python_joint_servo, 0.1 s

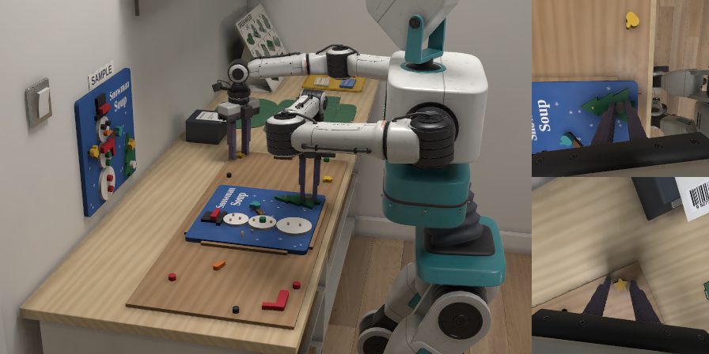R joints 82 44 -89 51 88 -83 43, 582 -426 824, 0 0 -100, -58 -81 0, 42. L joints 84 -9 -94 89 84 -87 13, 330 -125 843, 0 0 -100, -100 -9 0, 21. Torso joints 331. Base. Camera 132 1714 1701, 15 -90 -40, -98 -17 1
right.servo_j([1.425, 0.771, -1.547, 0.893, 1.539, -1.444, 0.745])
right.gripper.move(0.042)
left.servo_j([1.461, -0.153, -1.639, 1.551, 1.459, -1.519, 0.228])
left.gripper.move(0.021)
torso.move(0.331)
base.move(0.000, 0.000, 0.000)

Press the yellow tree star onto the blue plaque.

right.gripper.move(0.028)
left.servo_j([1.462, -0.152, -1.637, 1.551, 1.461, -1.520, 0.227])
left.gripper.move(0.036)
